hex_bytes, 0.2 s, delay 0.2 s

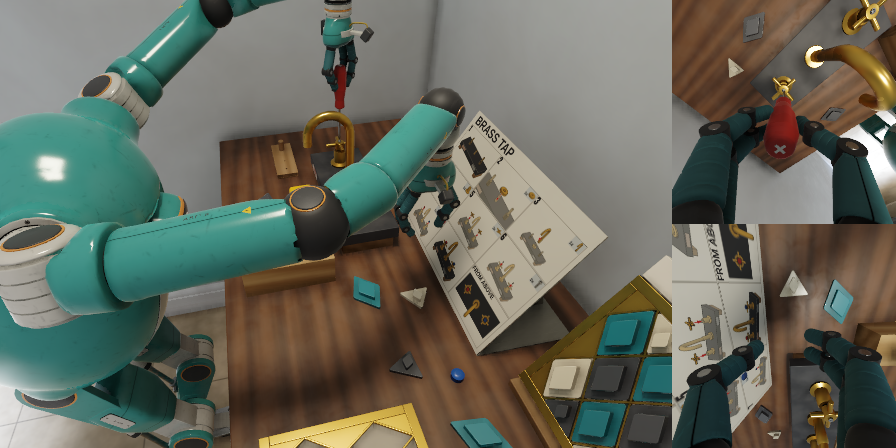R 160 541 628, 0 100 0, -97 0 -22, 44, tips 0 -31 146, 12 30 147, -12 30 147. L -2 404 988, -1 100 0, -53 -1 -85, 19, tips 0 18 145, 12 -19 146, -12 -17 146. Base. Camera 692, -1 65 76, 100 2 0

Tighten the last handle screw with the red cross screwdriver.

800800800800800800A728008008008008008008008008008048037FB7F5806301F80800800800800800800800800800800800800
